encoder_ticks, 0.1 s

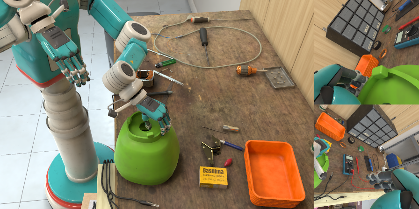R joints 129 51 -80 107 -92 96 -125, 363 -146 347, 0 0 -100, 100 0 0, 63, tips 10 -8 81, 14 69 82, 3 70 83, -8 70 80, -19 69 68. L joints 75 1 -67 72 13 -84 70, 484 -28 144, 24 3 -97, -96 -16 -24, 24, tips 10 -8 82, 13 -42 83, 2 -41 83, -8 -38 80, -18 -37 72. Torso joints 255. Camera 788 -404 728, -44 54 -71, 78 63 -1
3517,2627,1135,3260,1000,3140,627,63,10,-8,81,14,69,82,3,70,83,-8,70,80,-19,69,68,2905,2065,1281,2867,2196,1092,2843,24,10,-8,82,13,-42,83,2,-41,83,-8,-38,80,-18,-37,72,255

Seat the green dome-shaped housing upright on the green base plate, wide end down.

3517,2627,1135,3260,1000,3140,627,63,10,-8,81,14,69,82,3,70,83,-8,70,80,-19,69,68,2903,2065,1281,2867,2195,1093,2844,5,10,-24,79,14,-33,80,3,-35,80,-8,-36,79,-18,-37,72,255
